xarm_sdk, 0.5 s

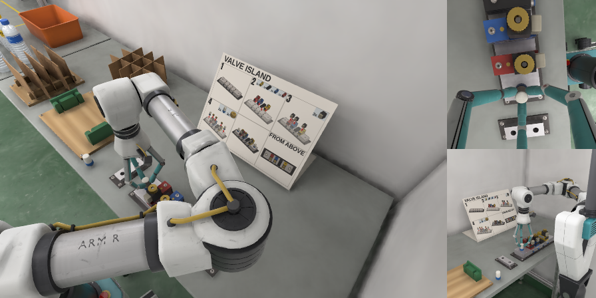R 393 -96 75, 0 0 -100, -78 63 0, 17, tips 0 -15 199, 13 7 200, -13 8 199. Base. Camera 215 -532 696, 51 42 -75, 65 -76 2
arm.set_servo_cartesian([393.4, -96.2, 75.4, 180.0, 0.0, -128.7])
arm.set_gripper_position(82)
arm.move_thumb(0.0, -14.6, 199.3)
arm.move_index(13.2, 6.5, 199.6)
arm.move_middle(-12.6, 8.3, 199.5)
base.move(0.0, 0.0, 0.0)

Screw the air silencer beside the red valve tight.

arm.set_servo_cartesian([393.3, -95.7, 76.2, 180.0, -0.1, -164.9])
arm.set_gripper_position(10)
arm.move_thumb(0.0, -5.6, 196.4)
arm.move_index(1.3, 1.8, 195.4)
arm.move_middle(-3.7, 1.7, 195.5)
